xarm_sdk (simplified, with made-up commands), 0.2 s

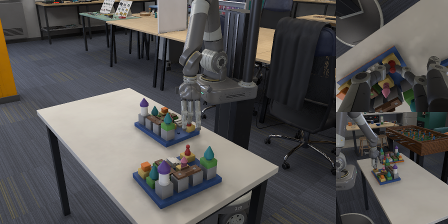R 325 273 81, 3 7 -100, 30 95 8, 7, tips 0 -16 176, 30 103 173, 0 15 178, -30 95 176. Base. Camera 854 1399 684, -32 -85 -42, -94 35 0
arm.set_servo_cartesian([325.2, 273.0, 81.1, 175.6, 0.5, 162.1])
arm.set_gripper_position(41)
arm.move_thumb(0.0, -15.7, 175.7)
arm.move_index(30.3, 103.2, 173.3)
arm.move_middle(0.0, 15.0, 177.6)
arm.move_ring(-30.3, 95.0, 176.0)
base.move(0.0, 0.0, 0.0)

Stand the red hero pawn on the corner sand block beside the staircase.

arm.set_servo_cartesian([325.1, 273.1, 80.7, 175.6, 0.5, 162.1])
arm.set_gripper_position(0)
arm.move_thumb(0.0, -14.7, 175.8)
arm.move_index(30.3, 104.1, 173.3)
arm.move_middle(0.0, 14.0, 177.6)
arm.move_ring(-30.3, 95.1, 176.0)
base.move(0.2, 0.0, 0.0)
